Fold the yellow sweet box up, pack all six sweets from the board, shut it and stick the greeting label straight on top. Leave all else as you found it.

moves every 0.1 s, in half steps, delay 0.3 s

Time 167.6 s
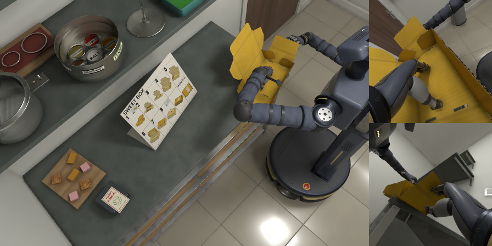C563 R621890553427523436483403484050t515539625i521602625m504607625r488607622l471603603e709899534 L585892505500600502447502415096t516508622i521395625m504394624r488394622l472396602e541816417

R466488458510478492500i500505498m500502500
R473490466517484489500i500499500
R481490473521490486500m501501500
R485492476522492484500i500498501m502501500
R489496483524496485500i500498501m502500500
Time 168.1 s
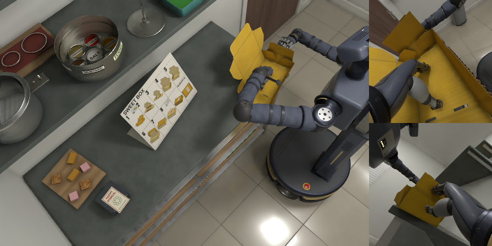C563 R612884542445531422482405474053t515539625i521607623m504607625r488607622l471603603e701896541 L585892505500600503447502415096t516508622i521395625m504394625r488394622l472396602e541816417

R492498490526498485500i500500501 Lm499501501
R495498495526500485500m501498500
R495500495524500485500m500496501
R497502495521500486500m500495501e509478526
R497502497517500489500i501502499m499494502
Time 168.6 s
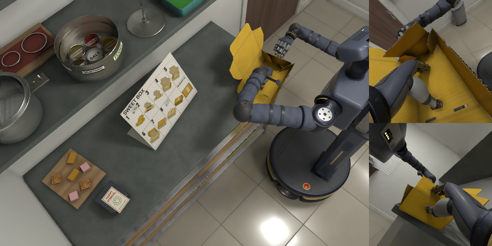C563 R609883538456556430470417452052t515539625i521605624m505608625r488607621l471603603e701892548 L585892505500600503447502415096t516508622i521395625m504394625r488394622l472396602e541816417

Ri501503499m499493502
Rm499492502
Ri501505498
Ri500501500m499492501
Ri499499500m500492501
